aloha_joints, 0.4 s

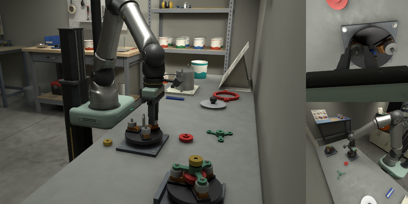R joints 34 23 -7 103 3 54 -44, 418 -321 932, 0 0 -100, 1 -100 0, 28. Torso joints 449. Base. Camera 697 -1136 1271, -31 90 -30, 94 33 0
[0.598, 0.397, -0.131, 1.804, 0.059, 0.940, -0.759, 0.25, 0.449, 0.000, 0.000, 0.000]

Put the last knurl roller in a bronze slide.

[0.599, 0.401, -0.130, 1.808, 0.060, 0.933, -0.760, 0.16, 0.449, 0.000, 0.000, 0.000]
